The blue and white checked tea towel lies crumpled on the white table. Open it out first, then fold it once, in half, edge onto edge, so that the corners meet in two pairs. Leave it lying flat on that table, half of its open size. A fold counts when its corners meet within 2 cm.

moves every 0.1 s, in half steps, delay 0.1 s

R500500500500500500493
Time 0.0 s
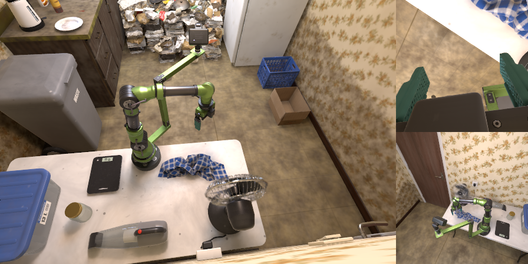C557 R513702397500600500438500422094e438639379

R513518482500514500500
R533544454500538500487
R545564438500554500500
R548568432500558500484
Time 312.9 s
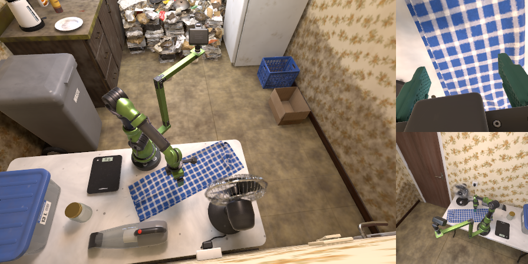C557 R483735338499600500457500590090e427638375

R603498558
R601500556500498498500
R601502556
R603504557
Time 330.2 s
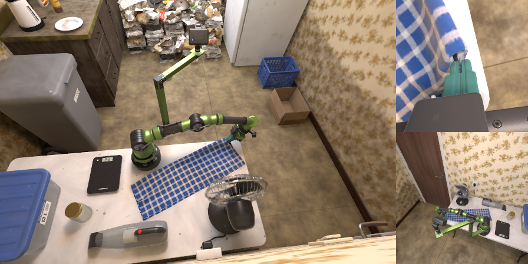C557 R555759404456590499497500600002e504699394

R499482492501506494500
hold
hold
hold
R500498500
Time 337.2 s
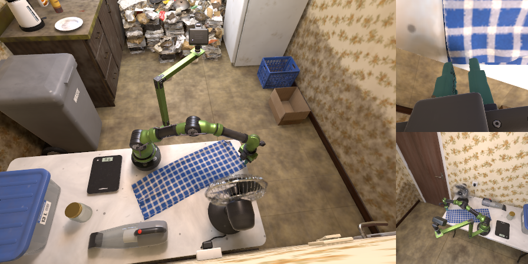C557 R576757370502600498440503580026e499680377

R497452524502514502537
R496452526504514503500
R497454522504512503500
R500472516502508502500
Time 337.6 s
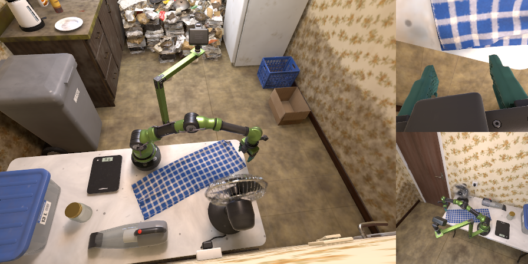C557 R575748374501600499447501585070e498678379

hold
hold
hold
R477512523500502500487
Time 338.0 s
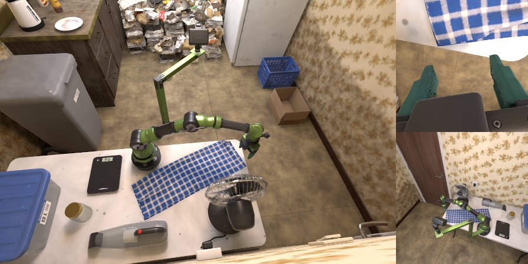C557 R575744376500600500450500587070e498678380

R453522550500506500474
R443526563500508500500e460444525
R443528561500508500461
R443528561500508500500
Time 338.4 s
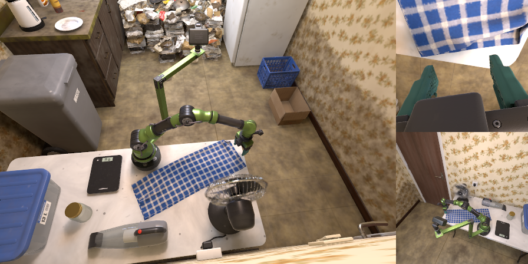C557 R565749386500600500454500589056e490667385

R445528559500508500474
R450538554500506500500
R459548547500506500500
R474552529
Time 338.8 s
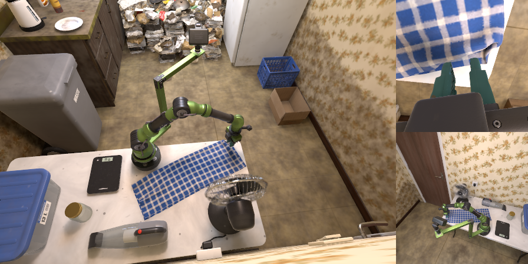C557 R555755397500600500458500591022e486663389

R490548513
R498542502
R500532502
R500524500
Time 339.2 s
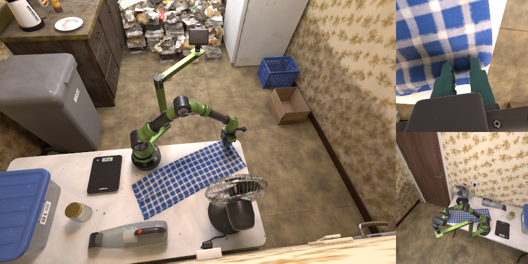C557 R552766401500600500460500592022e488666392

R500516500
hold
R500498498
R500470498
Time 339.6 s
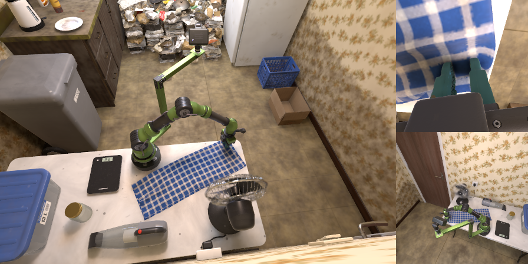C557 R552769401500600500460500592022e488667392

R505438497500500500509
R511428495500498500500
R517438490500498500529
R522450485500496502500
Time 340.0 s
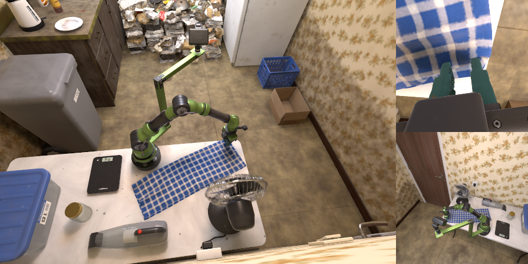C557 R553758400501600500459500591031e485663391

R525456483500494502525
R527460481500494500500
R531460480500496500525
R531460478500496500500
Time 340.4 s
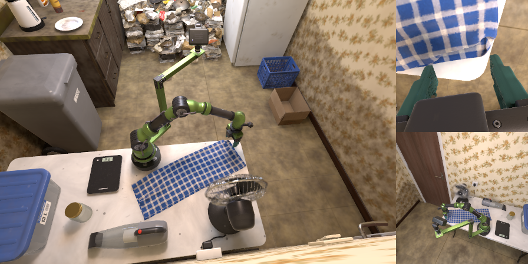C557 R558748397500600500456500590070e486663389

R529462480500494500500
R518476488
R506492497
hold
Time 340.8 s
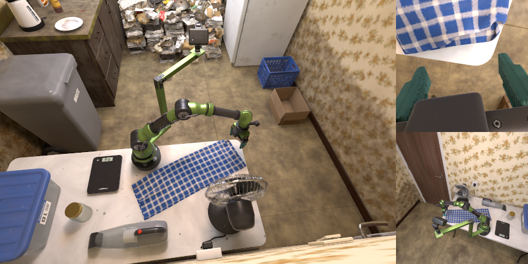C557 R564741393500600500453500588091e488666388

hold
R516476488
R529452478
R534442472
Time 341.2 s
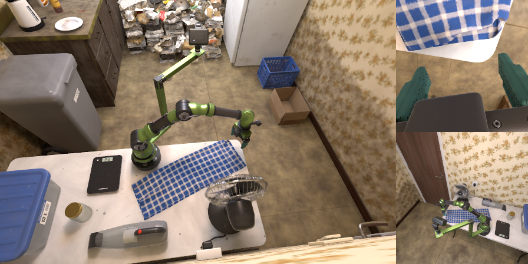C557 R567736391500600500453500588091e490667386

R534444474
R534442472
R532446474
R520466485
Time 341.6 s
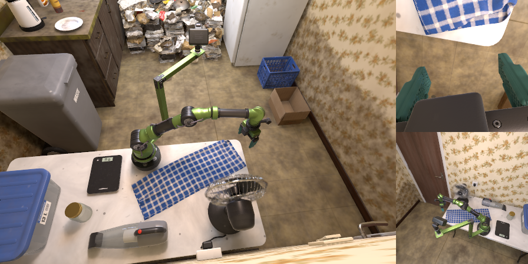C557 R573725386500600500453500588091e495673384

hold
hold
hold
R500500500
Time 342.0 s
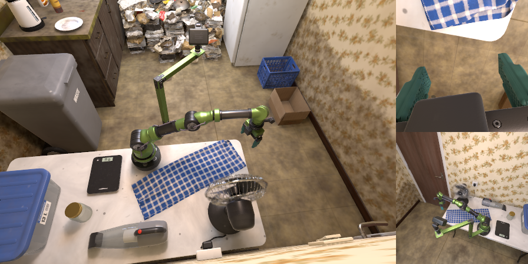C557 R575722385500600500453500588091e499680383

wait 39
R486496530500494500500
R472494561500488500500
R463490576500484500500
R464492574500484500500
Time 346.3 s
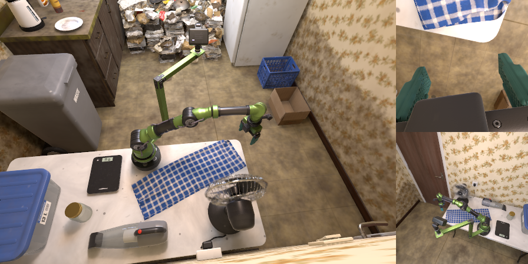C557 R571722393500600500448500586091e493672388

R465492576500484500500
R468492570500484500500
R480494544
R492498515
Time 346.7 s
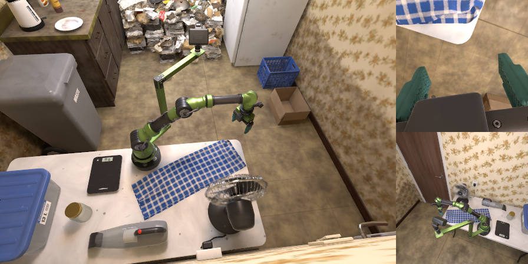C557 R565720406500600500440500580091e488667393

hold
hold
hold
hold
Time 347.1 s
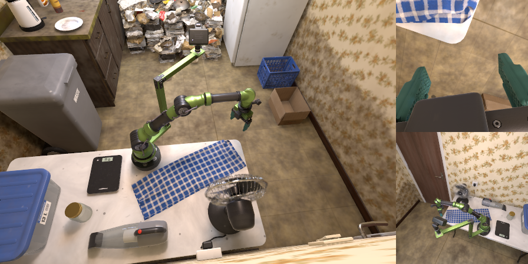C557 R564720408500600500439500579091e487666393

hold
hold
hold
hold
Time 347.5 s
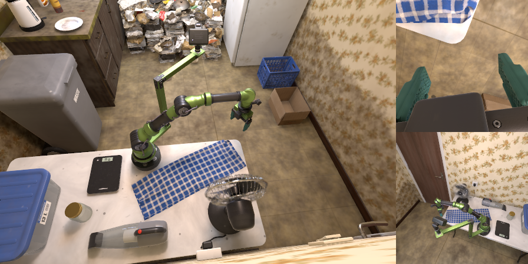C557 R564720408500600500439500579091e487666393

hold
hold
hold
hold
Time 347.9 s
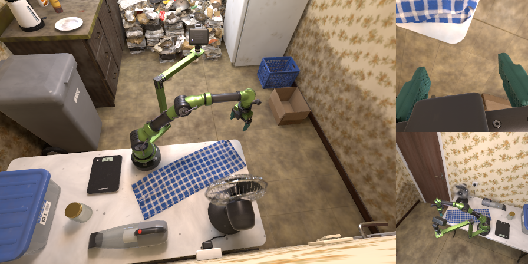C557 R564720408500600500439500579091e487666393

done
